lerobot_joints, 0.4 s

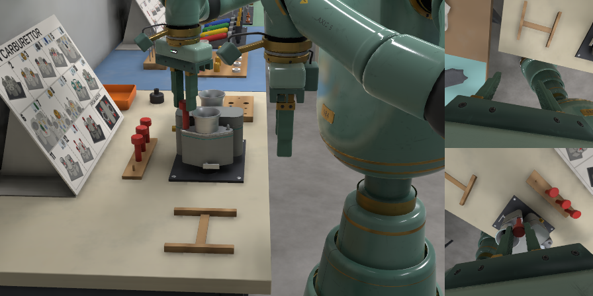R joints 72 21 -70 105 -158 133 173, 424 -62 152, 0 0 -100, 57 -82 0, 23. L joints 64 60 -56 138 134 -133 105, 325 246 193, 0 0 -100, -28 -96 0, 72. Torso joints 375. Base. Camera 589 1008 529, -20 -89 -40, -98 22 -1
{"right_j1.pos": 71.9, "right_j2.pos": 21.4, "right_j3.pos": -70.4, "right_j4.pos": 104.6, "right_j5.pos": -157.8, "right_j6.pos": 132.6, "right_j7.pos": 173.1, "right_grip.pos": 21, "left_j1.pos": 64.0, "left_j2.pos": 60.5, "left_j3.pos": -55.6, "left_j4.pos": 137.7, "left_j5.pos": 134.0, "left_j6.pos": -133.5, "left_j7.pos": 105.0, "left_grip.pos": 65, "t1.pos": 375.2, "forward.pos": 0.0, "left.pos": 0.0, "turn_left.pos": 0.0}

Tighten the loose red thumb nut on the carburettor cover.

{"right_j1.pos": 71.8, "right_j2.pos": 21.5, "right_j3.pos": -70.5, "right_j4.pos": 104.7, "right_j5.pos": -157.8, "right_j6.pos": 132.6, "right_j7.pos": 173.1, "right_grip.pos": 39, "left_j1.pos": 64.0, "left_j2.pos": 60.5, "left_j3.pos": -55.6, "left_j4.pos": 137.7, "left_j5.pos": 134.0, "left_j6.pos": -133.5, "left_j7.pos": 105.0, "left_grip.pos": 65, "t1.pos": 375.1, "forward.pos": 0.1, "left.pos": 0.1, "turn_left.pos": 0.0}
